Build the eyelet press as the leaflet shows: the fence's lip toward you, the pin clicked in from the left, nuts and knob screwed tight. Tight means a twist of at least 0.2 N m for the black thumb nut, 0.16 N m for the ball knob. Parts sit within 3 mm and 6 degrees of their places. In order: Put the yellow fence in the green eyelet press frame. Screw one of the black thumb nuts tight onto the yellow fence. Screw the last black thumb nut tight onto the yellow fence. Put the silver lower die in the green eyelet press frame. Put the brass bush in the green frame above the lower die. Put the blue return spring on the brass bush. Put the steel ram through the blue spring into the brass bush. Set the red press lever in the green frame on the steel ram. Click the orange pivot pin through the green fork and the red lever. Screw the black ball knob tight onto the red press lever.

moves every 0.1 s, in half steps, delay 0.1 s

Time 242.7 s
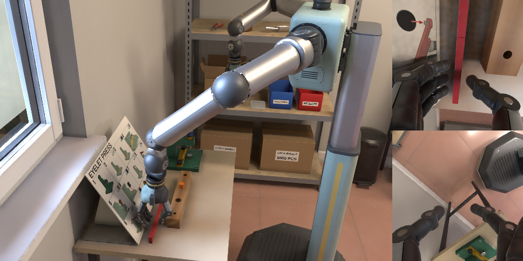C528 R548684705499600499567500426039t500471645i523602629m500527647r477602629e599583750 L468726513495600501599505486025t500522645i523480646m500479646r477480646e524601501

L502524501
L502516501
hold
hold
hold
hold
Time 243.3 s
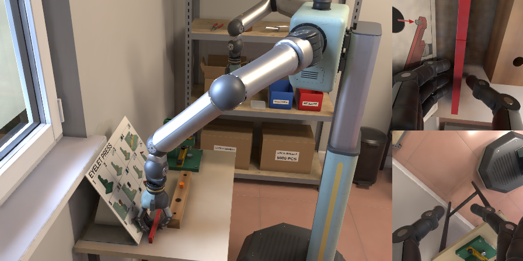C528 R548684705499600499567500426039t500471645i523602629m500527647r477602629e599583750 L468730513495600501599505486025t500522645i523480646m500479646r477480646e523603503

hold
L501496502
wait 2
L502498501
hold
Lt500499500i500501500m500501500r500501500
Lt500496500i500504500m500505500r500504500
hold
Lt500496500i500504500m500505500
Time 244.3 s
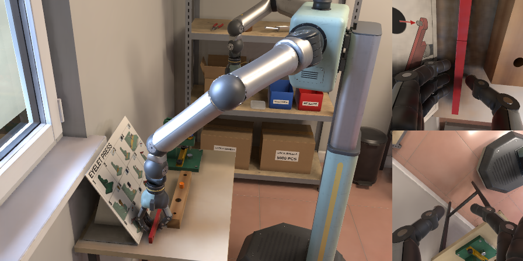C528 R548684705499600499567500426039t500471645i523602629m500527647r477602629e599583750 L468730513495600501599505486019t500520645i523483646m500482646r477483646e523603503

Lt500496500i500504500m500505500r500504500
Lt500496500i500504500m500505500
Lt500496500i500504500m500505500r500504500
Lt500496500i500504500m500505500r500504500
Lt500501500i500504500m500501500r500504500
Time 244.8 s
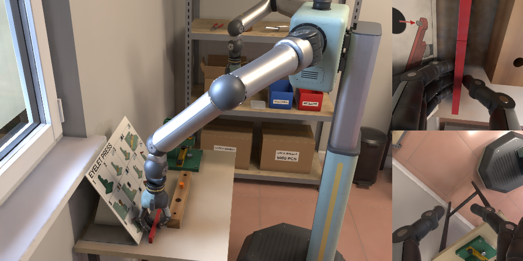C528 R548684705499600499567500426039t500471645i523602629m500527647r477602629e599583750 L468730513495600501599505486009t500515645i523488646m500488647r477488646e523603503

Li500504500r500504500
Lt500495498i500502499m500504498r500501499
Lt500484493i500506497m500509496r500505497
Lt500475488i500510495m500513495r500510496
Lt500474486i500512494m500514494r500512495
Lm500515494
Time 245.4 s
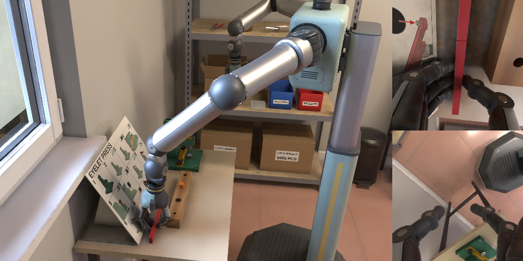C528 R548684705499600499567500426039t500471645i523602629m500527647r477602629e599583750 L468730513495600501599505486006t500513644i523489646m500489646r477489646e523603503

Li500513495
Lt500477488
Lr500512495
hold
L502494501
L502482501
L502468501
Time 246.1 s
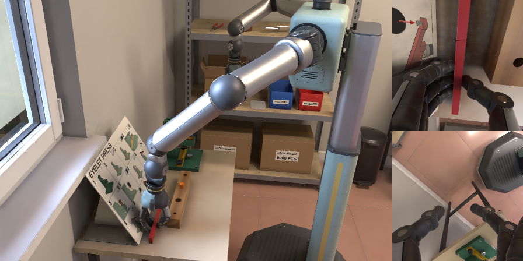C528 R548684705499600499567500426039t500471645i523602629m500527647r477602629e599583750 L468730513496600501599505486006t500513644i523489646m500489647r477489646e524603502

L502460501
L502460499
L502474501
hold
hold
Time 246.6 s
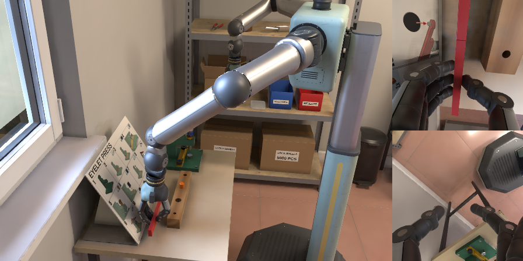C528 R548684705499600499567500426039t500471645i523602629m500527647r477602629e599583750 L468723513495600500599505486006t500513644i523489647m500489647r477489646e526599499

hold
L506486521502508499500i500514493
L511474547502518499500
L514462573501528502500e489480505
L519456588500536500500
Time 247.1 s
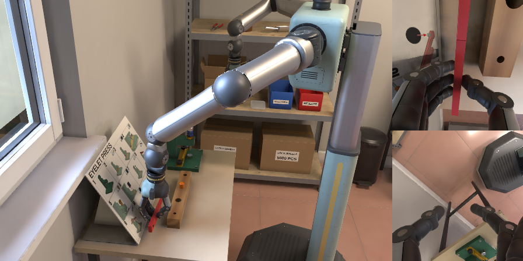C528 R548684705499600499567500426039t500471645i523602629m500527647r477602629e599583750 L469720520496600502597505477006t500513644i523489646m500489647r477489646e525597499

L518452599502538499500
L520452598502540499500
L518452599500540500500
L520452598500540500500e469480532
L520452598501538498500
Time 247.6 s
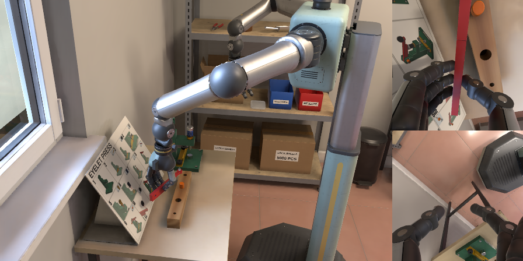C528 R548684705499600499567500426039t500471645i523602629m500527647r477602629e599583750 L474708547496600503582505443006t500513644i523489646m500489647r477489646e521592503

L520450600501538498500
L518452601502540499500
L520452598502540499500
Re498498499 L520450600502540499500e463476558
L520452598502538499500e464476564
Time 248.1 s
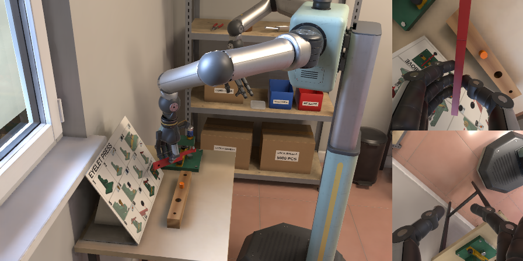C528 R548684705499600499567500426039t500471645i523602629m500527647r477602629e599583750 L479695574499600506555505417006t500513644i523489646m500489647r477489646e512587515

L518452599502540499500e464474572
L520452600499540498500
L520452598500538500500
L520452598502538499500
L519452596501540498500
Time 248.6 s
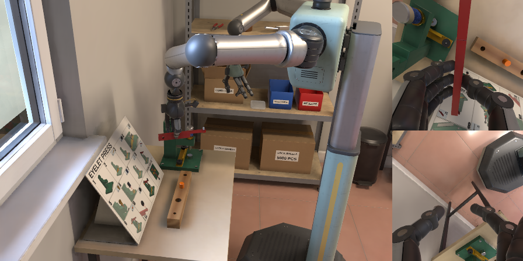C528 R548684706499600499567500426039t500471645i523602629m500527647r477602629e598583750 L484683601501600506520506402006t500513644i523489646m500489647r477489646e504580535

L519454596502540499500e483472586
L517458591502536499500e488474582
L516468577502530499500e493484577
L511494545500518500500e495498549
L506514515500508500500e496510524
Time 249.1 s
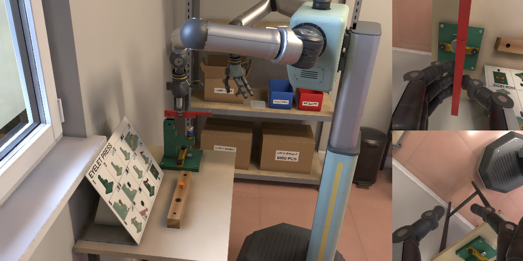C528 R548685706499600499567500426039t500471645i523602629m500527647r477602629e599583750 L488674625504600506488506401006t500513644i523489646m500489647r477489646e501575554

L502514499e498508507
L501504496502500499500
hold
hold
hold
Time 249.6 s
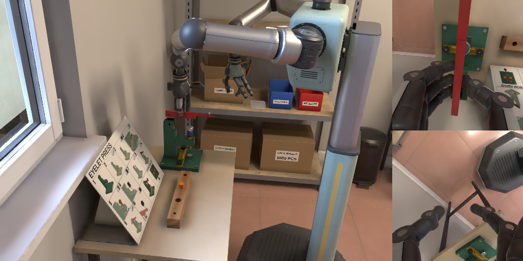C528 R548684706499600499567500426039t500471645i523602629m500527647r477602629e599583750 L488677626504600506486507401006t500513644i523489646m500489647r477489646e501576554

Lt500478489m500516493
hold
L503496495
hold
hold
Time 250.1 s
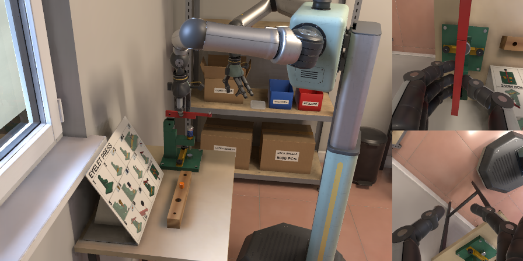C528 R548684706499600499567500426039t500471645i523602629m500527647r477602629e599583750 L488677626504600506486507401006t500513644i523489646m500489647r477489646e501576554

hold
L505504496499498498500
L508510491
L506506492
hold
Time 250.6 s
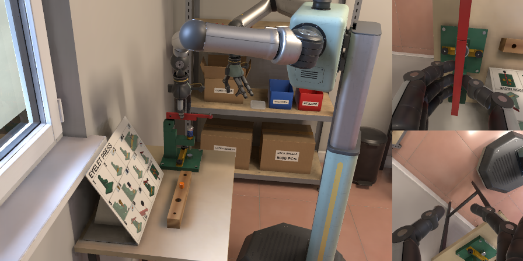C528 R548684706499600499567500426039t500471645i523602629m500527647r477602629e599583750 L489679625505600506487507401006t500513644i523489646m500489647r477489646e501577553

L502496499
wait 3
L502498499
L504500499
L504502499
L502500499
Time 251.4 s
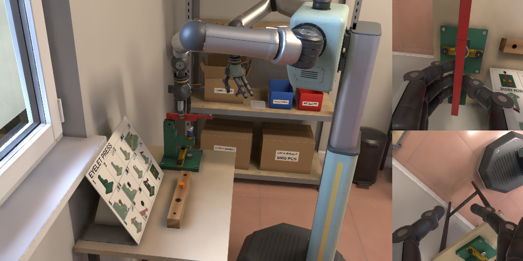C528 R548684706499600499567500426039t500471645i523602629m500527647r477602629e599583750 L489680625505600506487507401006t500513644i523489646m500489647r477489646e501578554

L502500499
hold
L501500496
hold
L500500494
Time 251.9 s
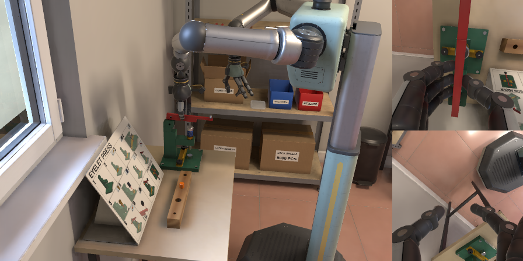C528 R548684706499600499567500426039t500471645i523602629m500527647r477602629e599583750 L489680625504600506487507401006t500513644i523489646m500490647r477489646e501578554

L501500498
hold
hold
L504498499
hold
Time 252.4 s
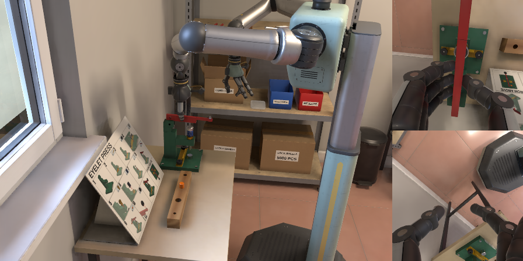C528 R548684706499600499567500426039t500471645i523602629m500527647r477602629e599583750 L489681625505600506487507401006t500513644i523490646m500490647r477489646e501579554

hold
hold
L502506499499500496500
L502516499498500494500
L501520498499500496500
L499516498499500496500
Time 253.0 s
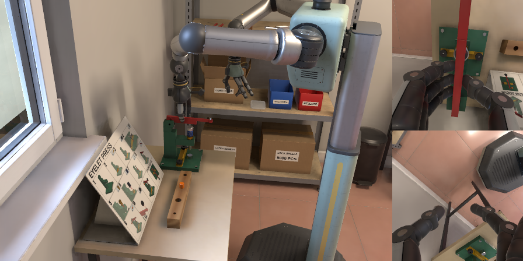C528 R548684706499600499567500426039t500471645i523602629m500527647r477602629e599583750 L489684625507600505487506401006t500513644i523490646m500490646r477489646e501581555

L499510498
L499504498
L499500498
hold
hold
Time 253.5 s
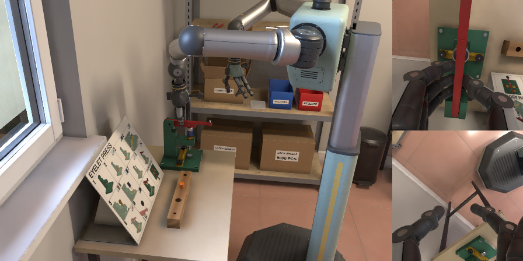C528 R548684706499600499567500426039t500471645i523602629m500527647r477602629e599583750 L489687625508600505487506401006t500513644i523490646m500490646r477489646e500582556

L502498499t500483492i500510495m500512494r500509496
Lt500494498i500504499m500504499r500503499
Lt500501500i500499500m500499500r500499500
hold
Li500499500m500499500r500499500
Lt500500499i500499500m500499500r500499500
Lt500502500i500497500m500497500r500497500
Lt500507500i500493500m500492500r500493500
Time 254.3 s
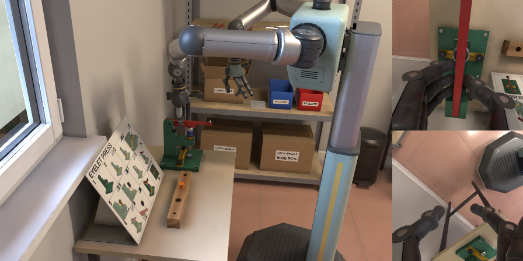C528 R548684706499600499567500426039t500471645i523602629m500527647r477602629e599583750 L489687625508600505487506401011t500516644i523487646m500487647r477487646e500582557

Lt500508500i500493500
Lt500506500i500494500r500494501
Lt500502500
hold
Lr500499500
hold
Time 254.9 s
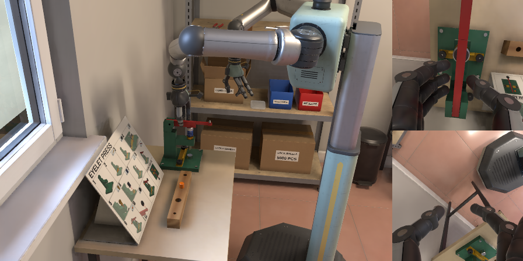C528 R548684706499600499567500426039t500471645i523602629m500527647r477602629e599583750 L489687625509600505487506401025t500523645i523480646m500480647r477480647e500582557

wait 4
Lt500502501i500495502m500497500r500496501
Lt500515505i500479504m500484504r500481503
Lt500530505i500450501m500465504r500450501
Lt500544502i500436491m500457501r500436491
Lt500540497i500442483m500460496r500441484
Lt500529495i500462481r500461481
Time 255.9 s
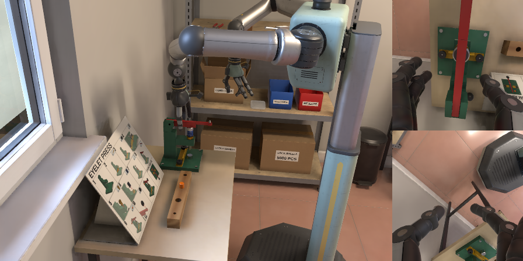C528 R548684706499600499567500426039t500471645i523602629m500527647r477602629e599583750 L489687625509600505487506401102t500559650i523419644m500439650r477419644e500582557

Lt500517495i500481487r500480487
Lt500510497i500489491r500490492
Lt500505498
L501488498500496500500t500494499m500503500
L503468495500492500500t500489500i500499499m500507500
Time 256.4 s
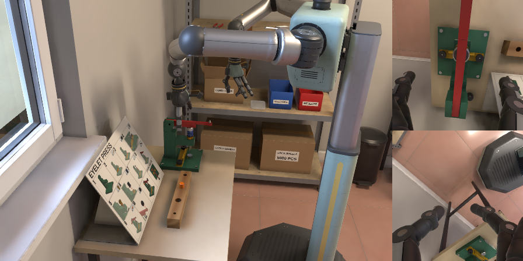C528 R548684706499600499567500426039t500471645i523602629m500527647r477602629e599583750 L489686625509600505488506401126t500574645i523398629m500427647r477399631e500582556

L503460474499486502500t500489500m500510500
L505468438499478502500t500490499m500510499e508480441
L505482407499474502500t500492499m500510499e514486417
L505492395498474501500t500494500m500511500
L505498393496476501500t500495500m500511500
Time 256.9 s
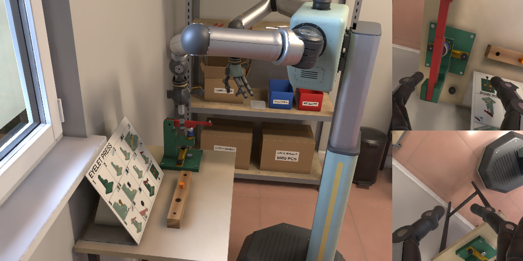C528 R548684706499600499567500426039t500471645i523602629m500527647r477602629e599583750 L489679607505600505508504400098t500559645i523398629m500443646r477398630e504578538

L505502393496476501500t500495500m500512500
L503508395499474502500t500493500m500512498
L505520401499474502500t500493500m500512493e536512423
L507540409496474501500t500492500m500512489
L505562424497472503500t500492499m500511486
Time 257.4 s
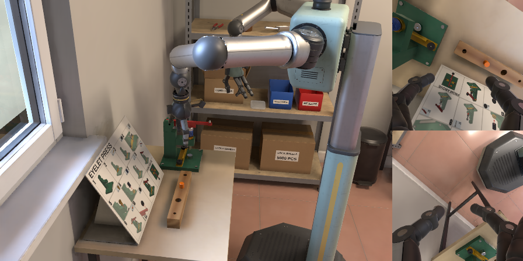C528 R548684705499600499567500426039t500471645i523602629m500527647r477602629e599583750 L490684580503600504532502405072t500552645i523398629m500462641r477398630e513582515

L503580439499474502500t500491496m500510490
L501590446499474502500t500491492m500510494
L501588452499476502500t500491490m500505498e507536490
L505590451499476502500t500491487m500503499e505532495
L503576460499480504500t500490490m500503500
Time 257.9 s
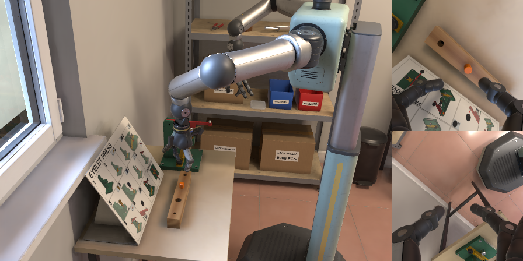C528 R548684706499600499567500426039t500471645i523602629m500527647r477602629e599583750 L490708565500600502554502416046t500537636i523398629m500474631r477398630e517592509

L504554472501486504500t500491493
L503532482501490502500t500492497
L502512491t500496501m500501500e502512499
Lt500500502i500502502m500508497r500501500e502508499
Lt500497501i500499500m500501500r500499499
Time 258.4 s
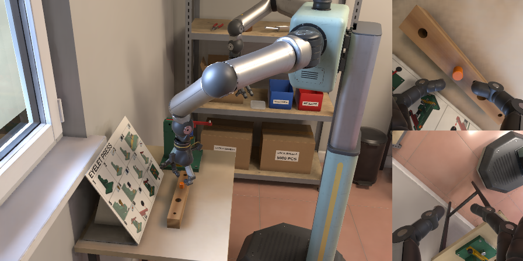C528 R548684706499600499567500426039t500471645i523602629m500527647r477602629e598583750 L490717560499600502561502421033t500528629i523398629m500477630r477399630e518596508

L502498501r500498498
Lt500497499
Lm500498501
hold
L503498503m500499500
hold
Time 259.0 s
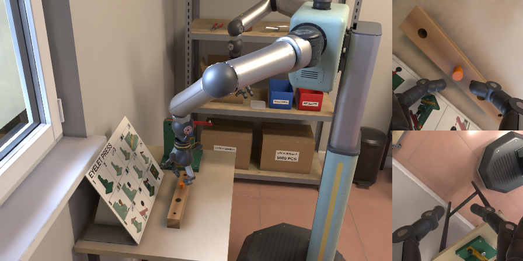C528 R548684705499600499567500426039t500471645i523602629m500527647r477602629e598583750 L490717561499600502560503420030t500525629i523397629m500477631r477399631e518596508

hold
L502498499
hold
L502500499
L502514499
L502530499
L500538500
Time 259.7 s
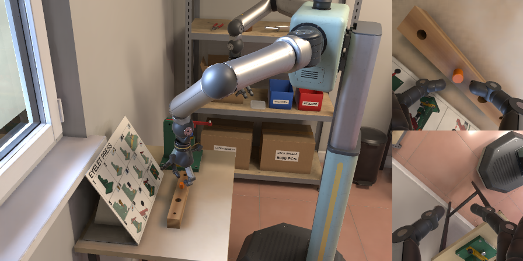C528 R548684705499600499567500426039t500471645i523602629m500527647r477602629e598583750 L490720561499600502561503420031t500525629i523397629m500476631r477399631e517598509

L502534499
L502518499
hold
hold
L502498501
